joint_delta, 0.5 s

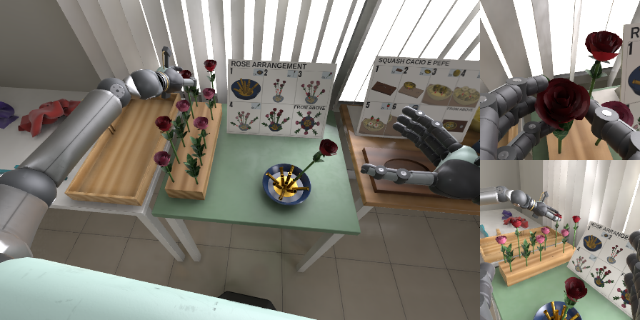R joints -9 37 34 132 -64 20 141, 461 -217 408, 54 84 -7, 84 -52 14, 126, tips 0 -75 145, 23 74 147, 0 74 147, -23 74 147. L joints 38 44 -30 85 -28 -32 148, 798 343 266, 88 -8 -46, -13 -99 -8, 42, tips 0 31 145, 23 -20 146, 0 -29 146, -23 -8 146. Torso joints 781. Base. Camera 127 14 739, 59 11 -80, 18 -98 0

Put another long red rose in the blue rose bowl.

R500500500500500500500500 L528509513520446480536485t500495499i500503499m500504499r500503499
